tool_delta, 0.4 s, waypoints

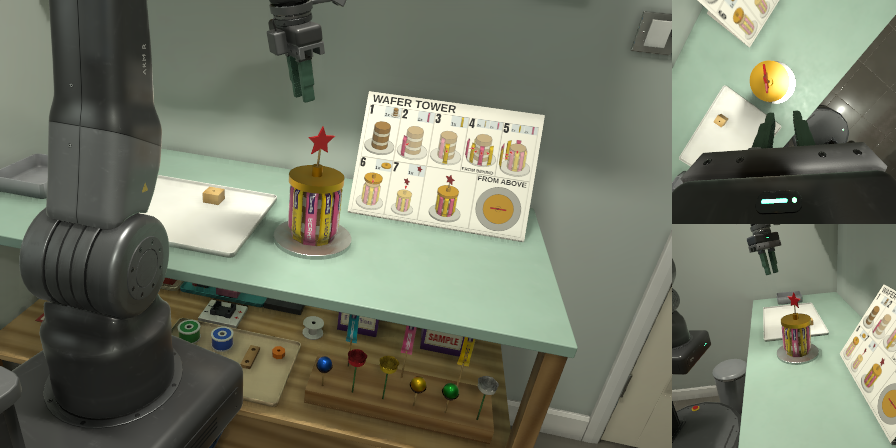R -38 225 934, 19 98 11, 51 0 -86, 26. Base. Camera 561, 4 46 89, 100 -9 0

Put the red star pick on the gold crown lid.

done
